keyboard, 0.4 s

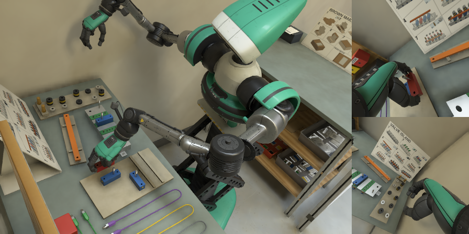R -230 678 1099, 0 100 -1, -81 -1 -59, 30, tips 15 24 124, 24 69 125, 6 69 125, -10 40 66, -21 39 59. L -113 880 654, 0 100 0, 78 0 63, 66, tips 15 -6 124, 24 -88 125, 6 -88 125, -10 -40 58, -21 -40 52. Base. Camera 1801, 11 68 72, 99 -16 0

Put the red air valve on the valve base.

L> a7 r9 w90 e1 x15 ring 0 -2 -1
